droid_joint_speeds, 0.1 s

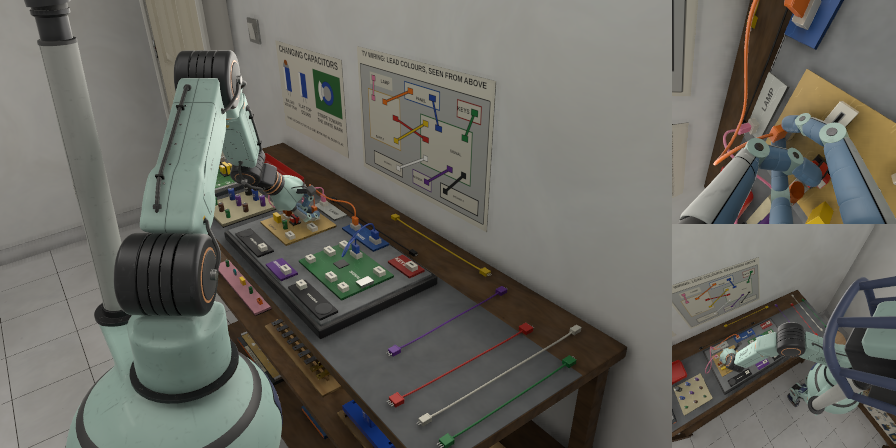R joints -54 51 92 95 -33 131, 475 467 58, 66 7 -75, -75 7 -66, 21, tips 0 28 102, 13 -2 144, -14 1 145. Torso joints 320. Base. Camera -134 -715 758, 43 76 -49, 84 -53 -8

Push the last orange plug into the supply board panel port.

[0.00, -0.01, 0.02, -0.02, 0.00, 0.02, 0.80, 0.000, 0.000, 0.000, 0.000, 0.000, 0.000, 0.000, 0.000, 0.000, 0.000, 0.000, 0.000, 0.00]
